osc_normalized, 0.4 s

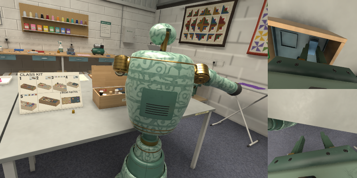R 378 -343 992, 0 -1 -100, 87 -50 0, 55. L 538 83 881, 0 0 -100, -80 -59 0, 25. Base. Camera -860 78 1368, 95 7 -31, 11 -99 10

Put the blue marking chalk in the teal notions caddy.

[0.000, 0.000, 0.000, 0.000, 0.000, 0.000, -0.01, 0.004, 0.000, -0.033, 0.000, 0.000, 0.000, 0.73, 0.000, 0.000, 0.000]
